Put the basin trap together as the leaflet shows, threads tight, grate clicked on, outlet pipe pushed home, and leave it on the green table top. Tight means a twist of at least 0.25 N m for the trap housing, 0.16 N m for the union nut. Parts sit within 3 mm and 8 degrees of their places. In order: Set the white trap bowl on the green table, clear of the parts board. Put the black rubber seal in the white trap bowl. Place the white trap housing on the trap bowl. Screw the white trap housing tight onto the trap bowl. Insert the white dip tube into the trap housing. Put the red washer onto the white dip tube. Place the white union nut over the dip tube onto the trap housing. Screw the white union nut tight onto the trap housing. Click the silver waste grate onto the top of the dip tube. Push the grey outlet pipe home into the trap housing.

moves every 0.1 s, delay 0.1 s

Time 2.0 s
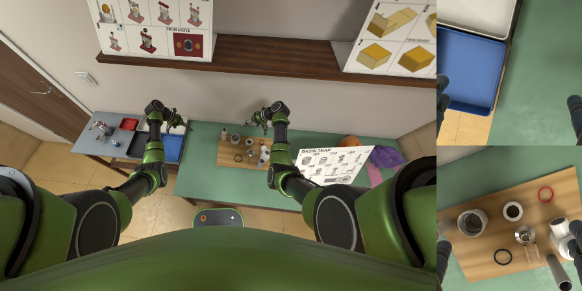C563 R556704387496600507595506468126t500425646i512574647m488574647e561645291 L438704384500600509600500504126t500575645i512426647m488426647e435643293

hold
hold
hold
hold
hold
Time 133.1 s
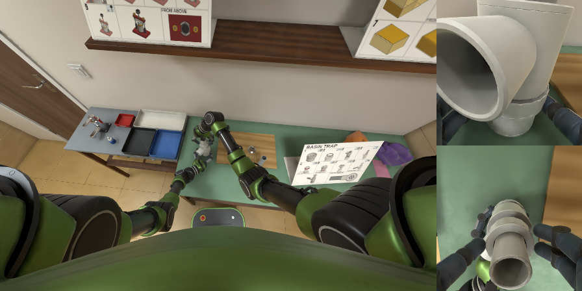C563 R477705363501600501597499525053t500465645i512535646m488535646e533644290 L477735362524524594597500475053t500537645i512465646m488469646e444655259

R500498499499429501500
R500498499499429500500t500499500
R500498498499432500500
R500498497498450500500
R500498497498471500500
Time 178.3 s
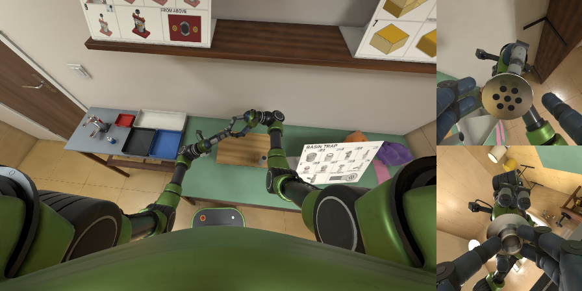C563 R516662356415522453548569446016t500484644i512517647m488517647e559647288 L508663352588485545512414450069t500543645i512457646m488457647e445656256

Lt500495500i500505500m500505500
Lt500495500i500505500m500505500
Lt500495500i500505500m500505500
Lt500495500i500505500m500505500
Lt500495500i500505500m500505500
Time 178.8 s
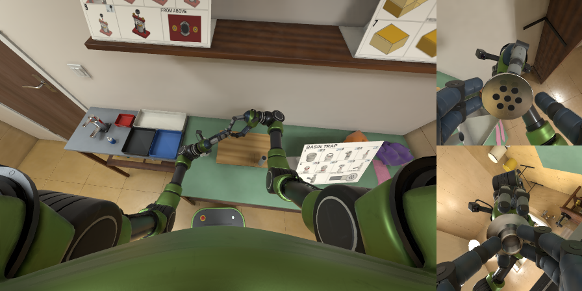C563 R516662356415522453548569446016t500484644i512517647m488517647e559647288 L508663352588486545512414450055t500536645i512464646m488464647e445656256

Rt500509497m500488495 Lt500495500i500505500m500500499
Lt500497499i500502499m500503499
Lt500490498i500507499m500509499
Lt500485496i500512498m500514498
Lt500484496i500513498
Lt500484496i500514497m500514497
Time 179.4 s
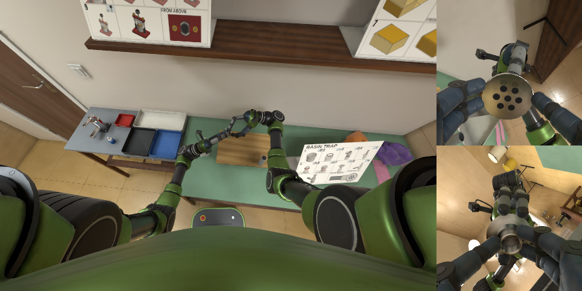C563 R516662356415522453548569446016t500483645i512516647m488517646e559647288 L508663352588486545512414450049t500532645i512466646m488466646e445656256

hold
Lm500515497
Li500513498
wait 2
Rt500505499i500494498m500494498
Rt500499500i500499500m500499500
Rt500499500i500502500m500502500
Rt500497500i500503500m500503500
Rt500497500i500504500m500504500
Rt500491500i500509500m500508500
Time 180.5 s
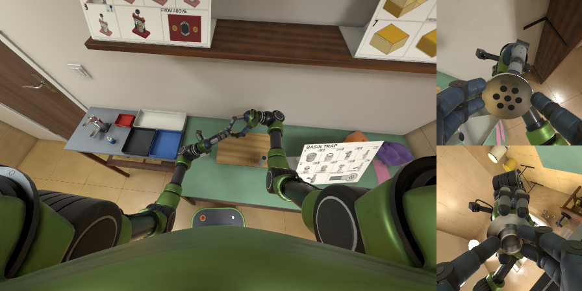C563 R516662356415522453548569446021t500480645i512519647m488519646e559647288 L508663352588486545512414450049t500532645i512467646m488466646e445656256

Rt500484500i500516500m500515500
Rt500486500i500515500m500514500
hold
Rt500496500
hold
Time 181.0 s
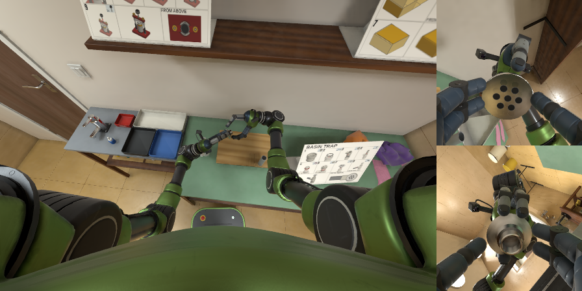C563 R516662356415522453548569446054t500464645i512535647m488535647e559647288 L508663352588486545512414450049t500532645i512467646m488466646e445656256

hold
R505499502 L494501497500500502500
R515498506502501499500 L483503494498501506500
R527506509507503495500 L474506494495502514500
R537521506516506490500 L470508499491504525500
R540539500525509484500 L470511505487505535500
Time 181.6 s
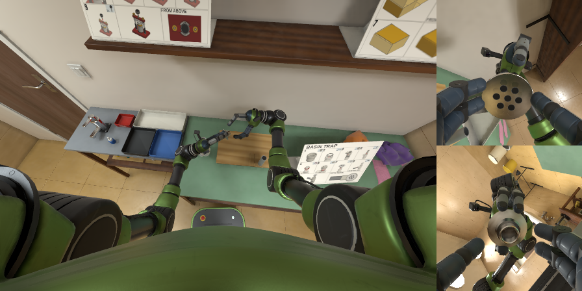C563 R521663358414526455549570447055t500463645i512536647m488536647e562646290 L504665351590494544518414452049t500532645i512467646m488466646e443656252

R538552493532510480500 L472512510484505541500
R535557488536510477500 L473513512483505544500
R534556485537509476500 L474512514483505545500
R535550483537507474500 L475512515483505545500
R538542482537505473500 L475513515483505545500
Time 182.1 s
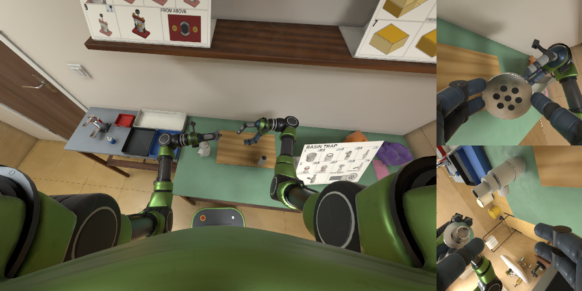C563 R535684356423562486563572472055t500463645i512536647m488536647e563652276 L493671355580550532559428465049t500532645i512467646m488466646e442655258

R540533481536502472500 L476513515483505545500
R542524479536500471500 L477514515483505545500
R542517477535498470500 L478513515483505545500
R541511474533496469500 L478514515483505545500
R540510471532493468500 L480515513485505541500
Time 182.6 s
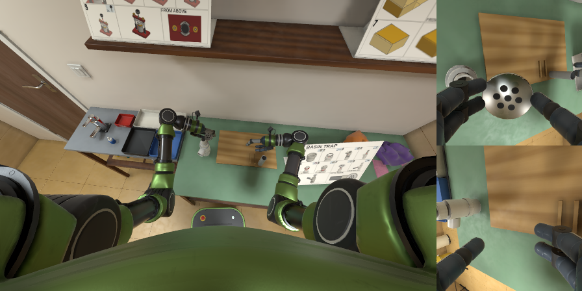C563 R552696350451584524587550501055t500463645i512536647m488536647e557656256 L484678360538592511590467472049t500532645i512467646m488466646e445651277

R538513468530490467500 L484518510488504533500
R534516469526489469500 L489516506492503523500
R527515472521490474500 L494511503
R519511480515492481500
R510506488
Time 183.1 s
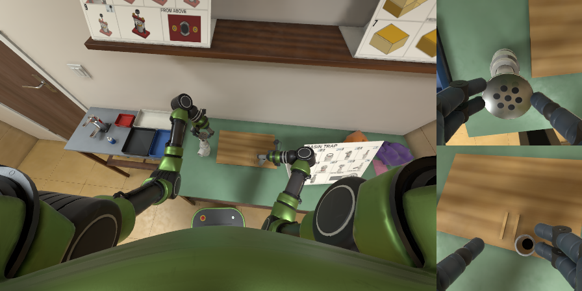C563 R566702339481583552597508523055t500463645i512536647m488536647e548655240 L478685364502600497595497470049t500532645i512467646m488466646e448647287

hold
hold
hold
hold
hold
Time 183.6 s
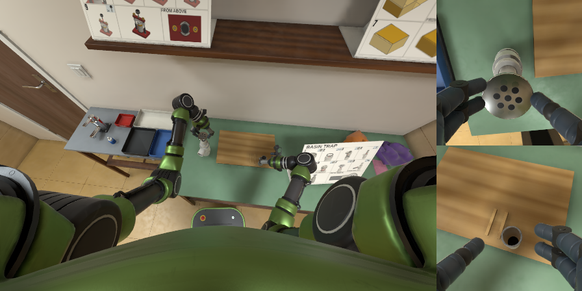C563 R568703338485582555596500527055t500463645i512536647m488536647e547655239 L478685364501600497595498470049t500532645i512467646m488466646e449647287

L500500498
R500499499 L500500498501500500500
L500502498
L500504499
L500506499
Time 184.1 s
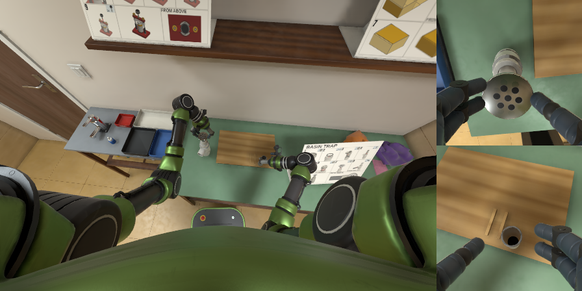C563 R568703338485582555596500527055t500463645i512536647m488536647e547655239 L478686364501600497595498470049t500532645i512467646m488466646e449647286

L500507499
L500507499
L499507499
L499507499
L499507499
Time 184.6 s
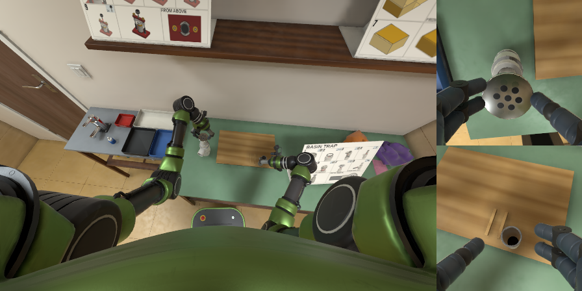C563 R568703338485582555596500527055t500463645i512536647m488536647e547655239 L478689364501600498595498470049t500532645i512467646m488466646e448647286

L500507499
L500507499
L500506499
hold
hold
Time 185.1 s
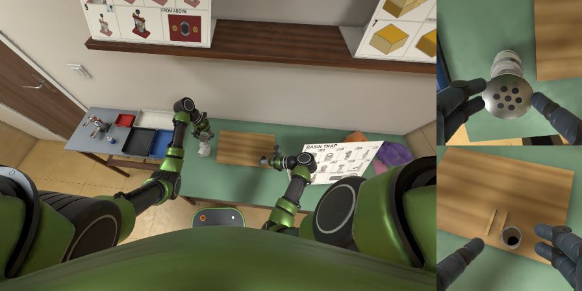C563 R568703338485582555596500527055t500463645i512536647m488536647e547655239 L478691364501600498595498470049t500532645i512467646m488466646e448648286

L500499499
hold
hold
hold
Li500513497m500513498
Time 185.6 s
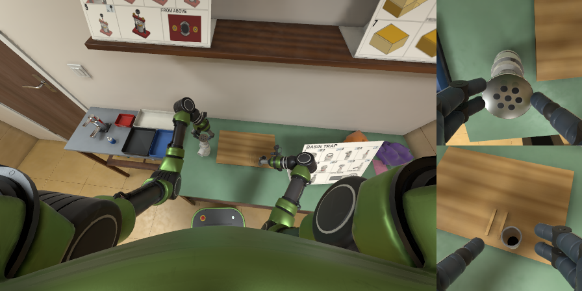C563 R568703338485582555596500527055t500463645i512536647m488536647e547655239 L478690364501600498595498470048t500532645i512467646m488466646e449648286

hold
R499507501 L499500498
R498521505
R497533508
R498536507
R499532504
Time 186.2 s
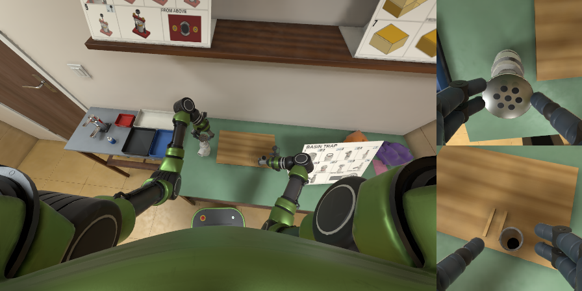C563 R568711340484582555596500527055t500463645i512536647m488536647e548655241 L478690364501600498595498470048t500532645i512467646m488466646e448648286

R499525501
R499517500
R499510499
hold
hold
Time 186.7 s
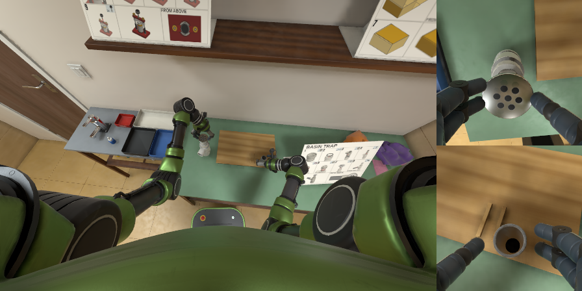C563 R568718341485582555596500527055t500463645i512536647m488536647e549656242 L478690364501600498595498470048t500532645i512467646m488466646e448648286

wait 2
Rt500505500i500495500m500495500
hold
Rt500505500i500495500m500495500
Rt500505500i500495500m500495500
Rt500505500i500495500m500495500
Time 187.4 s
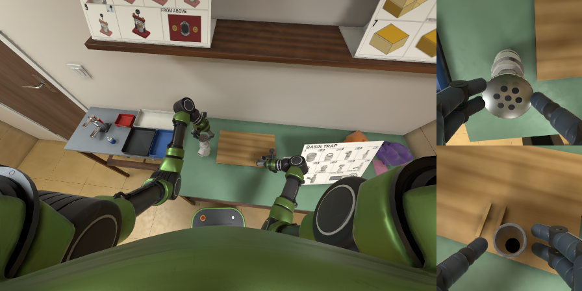C563 R568718340485582555596500527046t500468645i512531647m488531647e549656242 L478690364501600498595498470048t500532645i512467646m488466646e448648286

Rt500505500i500495500m500495500
Rt500505500i500494500m500495500
Rt500504500i500494500m500495500
Rt500504500i500494500m500495500
Rt500504500i500494500m500495500
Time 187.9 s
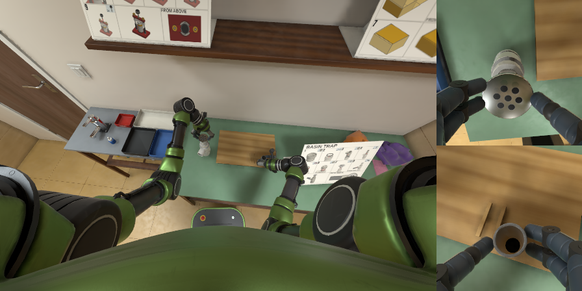C563 R568718340485582555596500527031t500475645i512523647m488524647e549656242 L478690364501600498595498470048t500532645i512467646m488466646e448648286

Rt500504500i500494500m500495500
Rt500499500i500499500m500498500
R500499499t500505498i500496498m500497499
R500498499t500510497i500492497m500494498
R497492499500499499500t500514495i500490496m500491497
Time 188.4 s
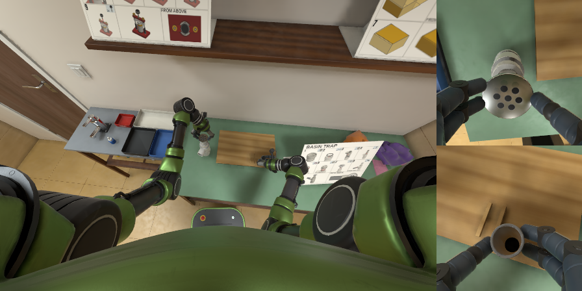C563 R568718340485582555596500527025t500477645i512520647m488520647e549656242 L478690364501600498595498470048t500532645i512467646m488466646e448648286

R494481499499497497500
R482474497496492491500i500489497m500490497
R467472495492484482500
R452475493488477475500
R445478492487473471500
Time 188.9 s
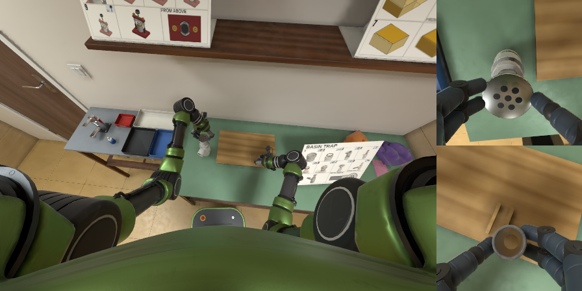C563 R560710339490587547591488540024t500479644i512520647m488520646e549655239 L478690364501600498595498470048t500532645i512467646m488466646e448648286

R443483492489472469500
R445488492493471467500
R446493493498471467500
R446496493502470467500
R445498494507470469500
